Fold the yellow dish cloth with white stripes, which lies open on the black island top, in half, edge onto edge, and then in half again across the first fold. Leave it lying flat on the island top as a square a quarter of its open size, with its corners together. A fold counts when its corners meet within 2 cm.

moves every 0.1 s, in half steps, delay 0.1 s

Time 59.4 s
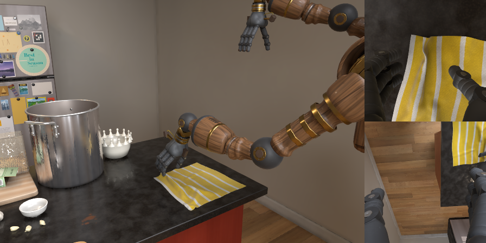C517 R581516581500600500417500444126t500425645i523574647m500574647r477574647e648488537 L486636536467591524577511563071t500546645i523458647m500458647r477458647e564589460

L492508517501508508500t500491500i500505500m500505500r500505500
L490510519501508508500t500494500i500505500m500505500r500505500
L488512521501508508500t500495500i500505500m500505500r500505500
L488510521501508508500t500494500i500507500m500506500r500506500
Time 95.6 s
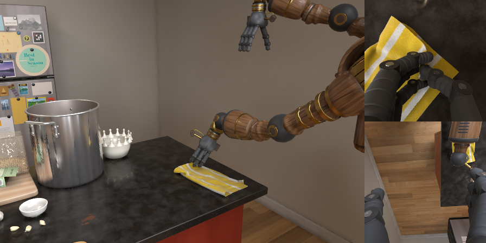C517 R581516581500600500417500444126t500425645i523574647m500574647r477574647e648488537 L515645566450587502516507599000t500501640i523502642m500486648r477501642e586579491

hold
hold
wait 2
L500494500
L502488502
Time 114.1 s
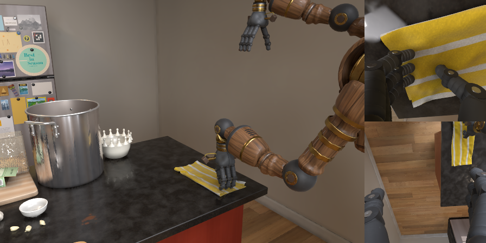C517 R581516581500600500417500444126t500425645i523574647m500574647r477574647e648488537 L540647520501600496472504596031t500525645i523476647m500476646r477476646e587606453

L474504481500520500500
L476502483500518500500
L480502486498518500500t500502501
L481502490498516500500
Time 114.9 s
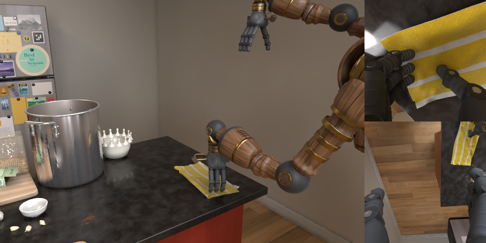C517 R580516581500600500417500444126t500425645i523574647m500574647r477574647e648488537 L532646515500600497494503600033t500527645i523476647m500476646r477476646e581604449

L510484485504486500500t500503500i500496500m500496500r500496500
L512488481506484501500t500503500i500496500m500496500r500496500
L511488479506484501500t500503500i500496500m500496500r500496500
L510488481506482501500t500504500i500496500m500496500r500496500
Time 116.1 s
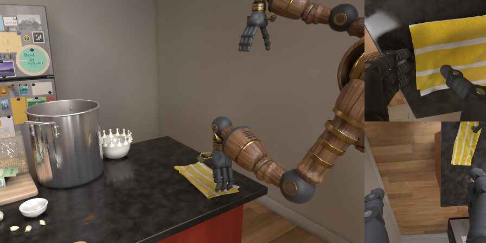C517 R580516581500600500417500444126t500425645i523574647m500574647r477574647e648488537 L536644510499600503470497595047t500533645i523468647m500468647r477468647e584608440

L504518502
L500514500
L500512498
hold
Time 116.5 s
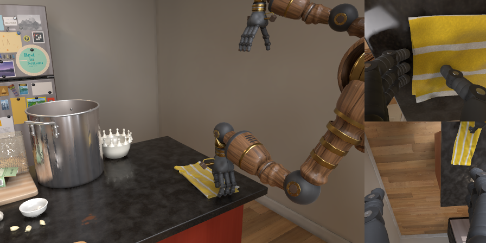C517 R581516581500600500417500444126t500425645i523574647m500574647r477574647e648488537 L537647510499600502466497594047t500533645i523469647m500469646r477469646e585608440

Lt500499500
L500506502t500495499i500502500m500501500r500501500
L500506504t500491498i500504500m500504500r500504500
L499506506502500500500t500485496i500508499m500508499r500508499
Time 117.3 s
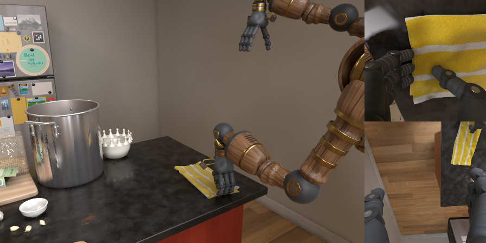C517 R581516581500600500417500444126t500425645i523574647m500574647r477574647e648488537 L537648512499600502466497594018t500515640i523478645m500479645r477478645e585608441

L499502506t500492498i500508499m500508499r500508499
L500500504t500496501
L500500504i500503500r500503500
L497500506502500500500t500500502i500502501m500502501r500502501
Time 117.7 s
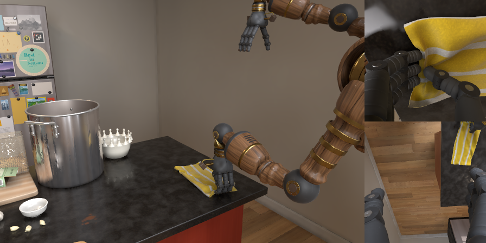C517 R581516581500600500417500444126t500425645i523574647m500574647r477574647e648488537 L536648513499600504466496594002t500506639i523487644m500487644r477487644e585608442

L497500506t500499501i500502501m500503501r500502501
L497500506502500502500i500502500r500503500
Lt500496499i500504499m500505499r500504499
L500502504t500495498i500504499m500506498r500504499
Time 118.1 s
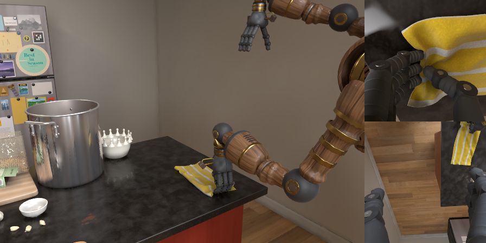C517 R581516581500600500417500444126t500425645i523574647m500574647r477574647e648488537 L536648514498600505466495594000t500506640i523489644m500488645r477489644e585608442

L497502506t500493497i500505499m500507498r500505499
L497502506t500492497i500505499m500508498r500505499
L497502506t500492497i500505499m500509498r500505499
L499502506t500492496i500504499m500510497
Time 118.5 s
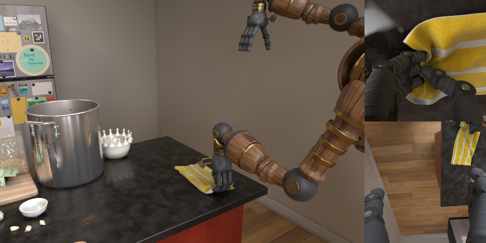C517 R581516581500600500417500444126t500425645i523574647m500574647r477574647e648488537 L536648515498600505466494594000t500502639i523495643m500488645r477494643e585607443

L500502504t500492496i500503499r500503499
Li500503500m500511497r500503500
Lt500493497
Lt500493497m500512496
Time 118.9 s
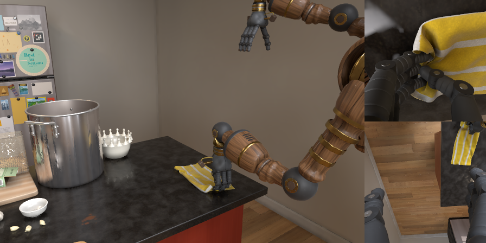C517 R581516581500600500417500444126t500425645i523574647m500574647r477574647e648488537 L535648516498600505466494594000t500500638i523498643m500489646r477498643e585607444

Lt500493497i500502499m500512496r500502499
Li500502499r500502499
L500504500t500492496i500502499m500513495r500502499
hold
Li500502500r500502500
hold
Lt500494497i500501500m500512495r500501500
L500504496t500502502i500496502m500508498r500496502
L503506494t500512505i500489503m500501499r500489503
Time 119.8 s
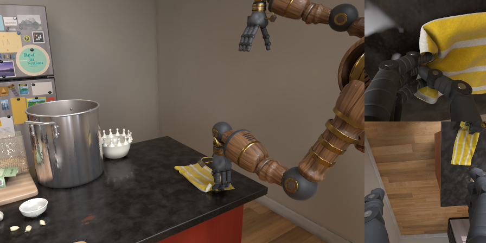C517 R581516581500600500417500444126t500425645i523574647m500574647r477574647e648488537 L535647516498600505466494594000t500499639i523501643m500489647r477501643e585607444

L503506492t500515506i500487504m500499500r500487504
L503504492t500518505i500488502m500495500r500488502
L501504492t500516503m500493501r500491501
L501504492t500517502i500494500m500493500r500490501
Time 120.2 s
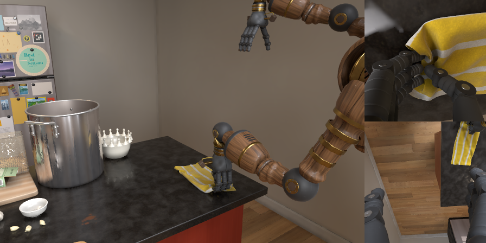C517 R581516581500600500417500444126t500425645i523574647m500574647r477574647e648488537 L536648515498600505466494594006t500512644i523488646m500488646r477489645e585608443

L503504494t500514502m500494501r500491502
L503506494t500514502i500495501m500492501r500489502
L503506494498500498500t500510501r500489502
L503506492t500510500i500494500m500490500r500486501
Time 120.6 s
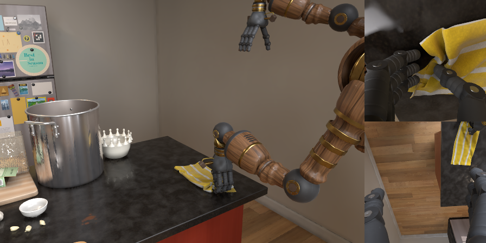C517 R581516581500600500417500444126t500425645i523574647m500574647r477574647e648488537 L536647514498600506466494594025t500525645i523483646m500482646r477484646e585608442

L503506492i500493501r500487502
L503506490496500500500t500507499i500490500m500490500r500485501
Lt500505500i500491501m500492501r500487502
L503506492t500506500i500489500m500492500r500485501
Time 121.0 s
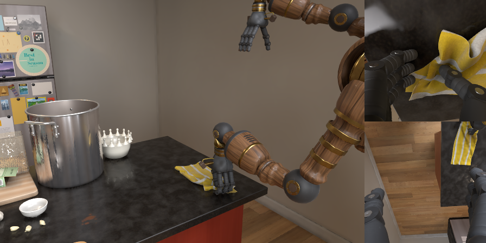C517 R581516581500600500417500444126t500425645i523574647m500574647r477574647e648488537 L536647513498600504466496594041t500532645i523477646m500473646r477475645e585608442

L503506490t500504500i500497500m500496500r500492501
L503506490t500504500i500498500m500496500r500492501
L503506492t500498500m500501500r500499501
L503506492498500500500t500498500m500501500
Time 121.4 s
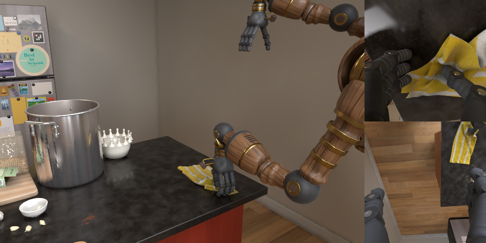C517 R581516581500600500417500444126t500425645i523574647m500574647r477574647e648488537 L537647512498600504466496594048t500535644i523472646m500468646r477471645e585608440

L503506490i500498500m500500501r500498501
Lt500500501i500497500r500496501
hold
Lm500498500r500495501
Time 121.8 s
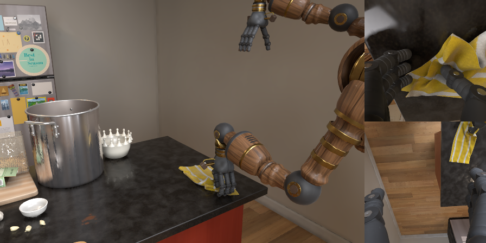C517 R581516581500600500417500444126t500425645i523574647m500574647r477574647e648488537 L537647511498600503466496594045t500533645i523470646m500470646r477472646e586608440

Lr500494501
Lm500497500
L500500496r500493502
L500488496
L500474498500502500500t500501500m500500501r500495501
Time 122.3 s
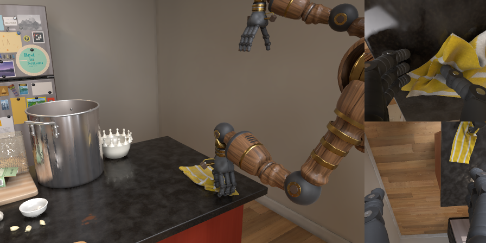C517 R581516581500600500417500444126t500425645i523574647m500574647r477574647e648488537 L537646510499600503466497594048t500533645i523469646m500468646r477466647e585608440

L500462498505506505500r500500499
L502458498509508507500m500501500r500502499
L502456498509508509500r500503500
L502466498505506507500r500502500
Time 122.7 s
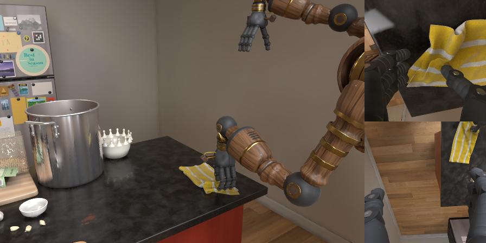C517 R581516581500600500417500444126t500425645i523574647m500574647r477574647e648488537 L537638510494599509471490595048t500534645i523469646m500468647r477467647e584608437

L502486500502504502500t500499500
L500498500
hold
hold
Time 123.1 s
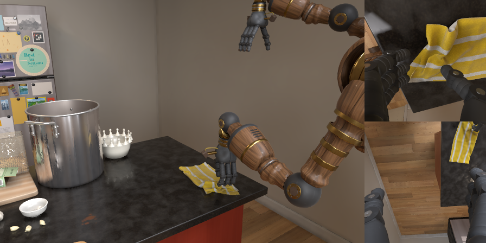C517 R581516581500600500417500444126t500425645i523574647m500574647r477574647e648488537 L537636510493599510473489596047t500533645i523469646m500468647r477468647e584608436

L478502518498498498500t500499500m500501500r500501500
L455504537495498495500m500501500
L446506546493498495500t500495499i500501500m500502500r500502500
L447510542493498495500t500498500r500502500
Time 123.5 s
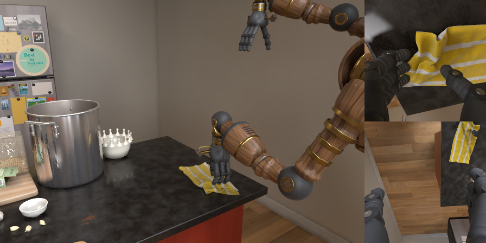C517 R581516581500600500417500444126t500425645i523574647m500574647r477574647e648488537 L530637517496600506471493595045t500532645i523469646m500469647r477469647e579604446

L455520519489496493500t500496499i500502500m500502500r500502500
L468530496487496492500t500501500m500501500r500501500
L483536490492498497500t500501500
L495534493
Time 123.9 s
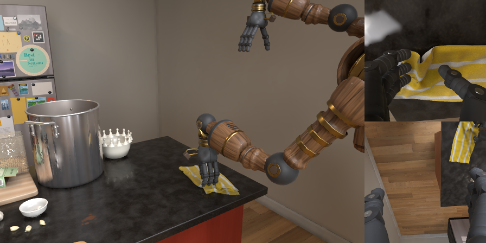C517 R580516581500600500417500444126t500425645i523574647m500574647r477574647e648488537 L522643518501600498469502595042t500531645i523471646m500471647r477470647e574599453

L502526498
L502514500
L500508502
L500508500t500503500i500497500m500497500r500497500
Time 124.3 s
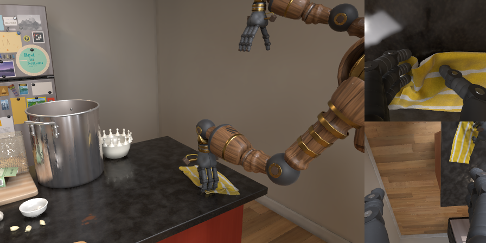C517 R581516581500600500417500444126t500425645i523574647m500574647r477574647e648488537 L522647518501600498469502595042t500531645i523471646m500471647r477470647e575600453

L500506496
L503506492t500506501i500496501m500496500r500496500
L503506492t500508501i500496501m500494500r500495500
L503506492t500508500i500496500m500494500r500494500
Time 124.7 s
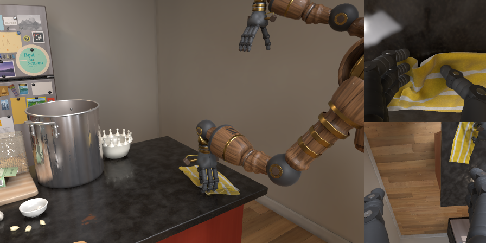C517 R581516581500600500417500444126t500425645i523574647m500574647r477574647e648488537 L522647518500600499469501595049t500534645i523467647m500467646r477467647e575600452

L503506492t500510500i500495500m500492500r500492500
L503506492t500509500m500493500r500493500
L503504492t500511500i500495500m500491500r500491500
L503504492t500510500i500495500m500492500r500492500
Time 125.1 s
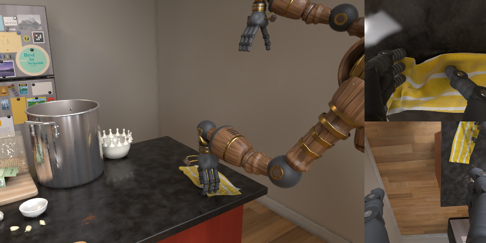C517 R581516581500600500417500444126t500425645i523574647m500574647r477574647e648488537 L523647516500600499469501595066t500542645i523462647m500459646r477459646e576601450

L503504492t500510500i500494500m500492500r500491500
L503504492t500510500i500494500m500492500r500491500
L503504494500500500500t500508500i500495500m500493500
L503504494t500509499i500494500m500492499r500492499
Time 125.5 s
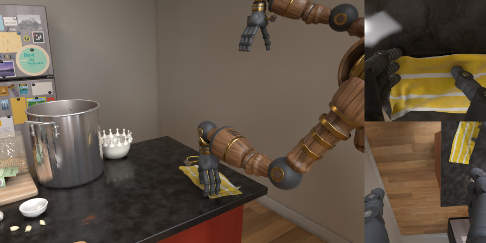C517 R581516581500600500417500444126t500425645i523574647m500574647r477574647e648488537 L523647515500600499469501595084t500552645i523455647m500450646r477452646e576602449

L503504492r500492499
L503504490t500508499i500494500m500493499r500490499
L503502490m500495500
L503502492t500506500i500495500m500495500r500492500
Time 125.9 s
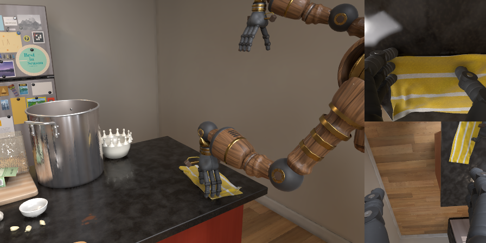C517 R581516581500600500417500444126t500425645i523574647m500574647r477574647e648488537 L524648513500600499469501595096t500558644i523449647m500444646r477445646e576602447

L503502492t500506500i500496500m500496500r500492500
L503502492t500506500i500495500m500495500r500493500
L503502494r500499500
L503502494m500501500r500504500
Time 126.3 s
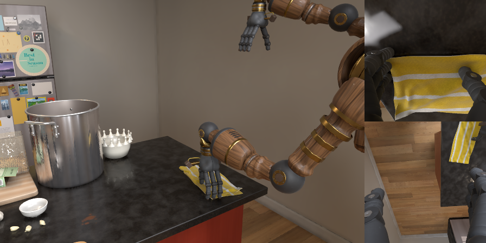C517 R581516581500600500417500444126t500425645i523574647m500574647r477574647e648488537 L524648512500600499469501595107t500564644i523444647m500439646r477437646e576603446

Lt500501501i500498500m500503501r500505501
Lt500499501m500504501
Lt500497501m500502501
Lt500491502i500502500m500503501r500503501
Lt500486502i500505500m500505501r500505501
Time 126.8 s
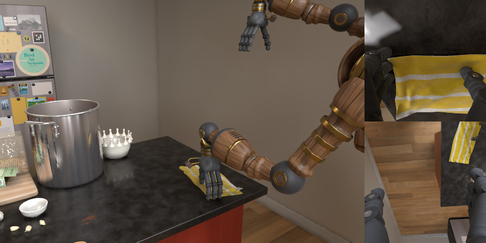C517 R581516581500600500417500444126t500425645i523574647m500574647r477574647e648488537 L524648512500600499469501595105t500565644i523443647m500442647r477442647e576603445

Lt500481502i500507501m500508501r500508501
Lm500506500
Lt500490500i500503500
Lt500496500r500501500
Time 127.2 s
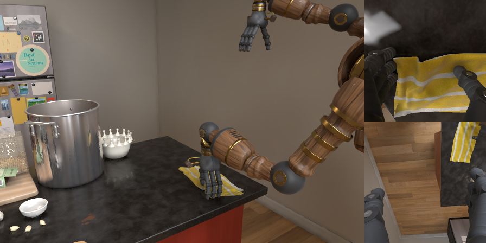C517 R581516581500600500417500444126t500425645i523574647m500574647r477574647e648488537 L524647512500600500469500595084t500551646i523449648m500449648r477449648e576603445

Lt500499499r500500499
Lt500500499
L500498496t500501499r500500499
L500486498i500501500r500501500
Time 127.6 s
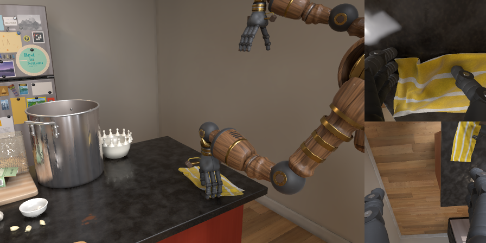C517 R581516581500600500417500444126t500425645i523574647m500574647r477574647e648488537 L524647512500600499469501595083t500551645i523450647m500450647r477450647e576603445

L500480502i500501499m500500499
L501486506t500502500i500499499m500499499r500498500
L501496508r500499499
L499498508r500499500
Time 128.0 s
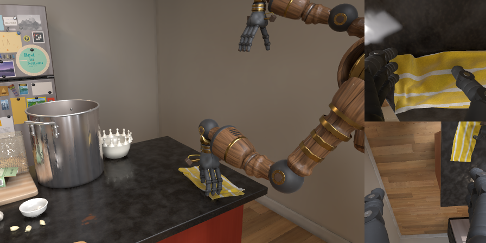C517 R581516581500600500417500444126t500425645i523574647m500574647r477574647e648488537 L524645513500600499469501595085t500552645i523450647m500449647r477449647e576602446

L499498508t500498500i500501500m500501500
L499498508t500492500i500505500m500504500r500503500
L499498508t500495500m500505500r500505500
L499498508i500505500m500505500
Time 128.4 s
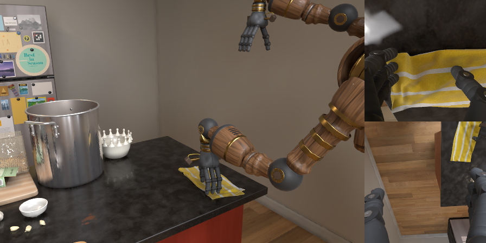C517 R580516581500600500417500444126t500425645i523574647m500574647r477574647e648488537 L524644514500600499469501595078t500548645i523453646m500452646r477451647e576602448

L499498508t500499500i500505500m500505500r500505500
L499498508i500505500m500505500r500505500
L499502506t500498500i500503500
L500508504t500497500r500503500
